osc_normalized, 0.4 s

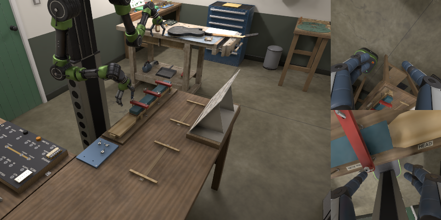R 317 -97 981, 0 0 -100, -20 -98 0, 81, tips 0 -51 145, 12 48 147, -12 48 146. L 77 700 1147, 0 0 -100, 87 50 0, 71, tips 0 45 145, 12 -43 146, -12 -44 146. Base. Camera 1129 -1088 1787, -39 72 -57, 88 48 2

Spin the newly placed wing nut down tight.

[0.064, -0.008, 0.004, 0.000, 0.000, 0.000, -0.34, 0.000, -0.001, 0.002, 0.000, 0.000, 0.000, 0.000, 0.000, 0.000, 0.001, 0.002, -0.001, 0.000, 0.000, 0.000, -0.13, 0.000, 0.000, 0.000, 0.000, 0.000, 0.000, 0.000, 0.000, 0.000, 0.000, 0.000, 0.000]
